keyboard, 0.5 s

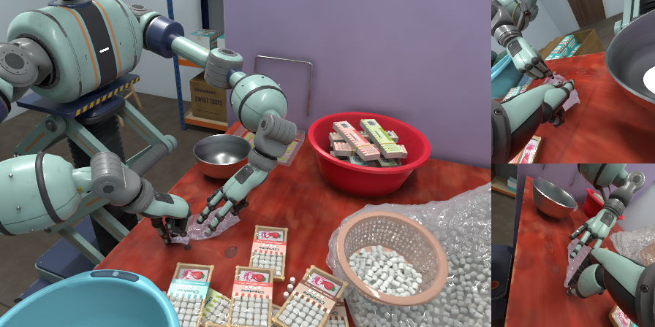R -158 560 565, -6 100 -3, 88 7 47, 0, tips 14 40 125, 16 52 126, 6 45 63, -10 44 55. L -10 580 662, 11 99 4, 87 -12 48, 0, tips 56 -103 75, 27 -145 95, 6 -40 64, -17 -146 96. Camera 575, 0 55 83, 100 0 0

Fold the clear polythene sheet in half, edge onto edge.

-
